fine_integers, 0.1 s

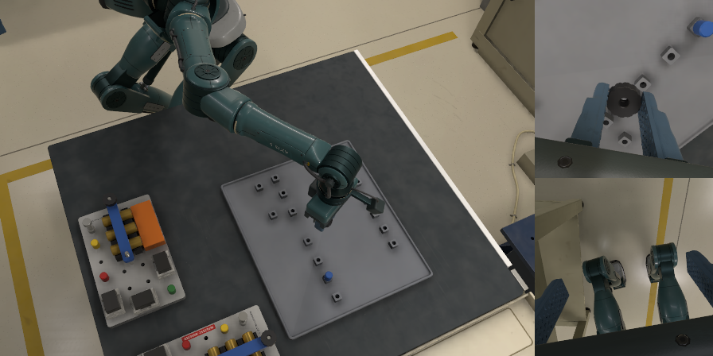R 416 -29 228, 0 0 -100, 0 -100 0, 110. L 105 794 99, -1 1 -100, 98 21 -1, 29. Base. Camera 516 1039 1034, -35 -37 -86, -77 63 4
41571,-2891,22837,31411,-5,-1,11000,10482,79376,9936,-19677,-24231,-32,2867,0,0,0

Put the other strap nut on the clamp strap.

41564,-2888,22844,31417,-4,0,11000,12484,78308,10126,-17728,-25769,-25,0,2,-2,-3
